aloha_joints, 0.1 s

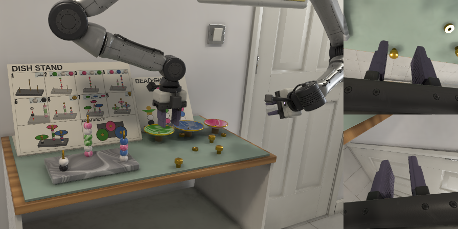R joints -12 39 -105 108 -80 -98 23, 12 -159 974, 89 1 -46, 46 0 89, 26. L joints 21 56 -111 131 3 -72 101, 58 235 950, 0 0 -100, 1 -100 0, 38. Torso joints 775. Base. Camera -898 745 1304, 84 -46 -29, -46 -88 5
[0.361, 0.984, -1.938, 2.283, 0.055, -1.259, 1.763, 0.41, -0.211, 0.679, -1.830, 1.889, -1.401, -1.708, 0.405, 0.28, 0.775, 0.000, 0.000, 0.000]

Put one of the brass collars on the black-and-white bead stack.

[0.330, 0.826, -1.892, 2.230, 0.093, -1.360, 1.776, 0.41, -0.214, 0.680, -1.828, 1.889, -1.403, -1.711, 0.408, 0.28, 0.775, 0.000, 0.000, 0.000]
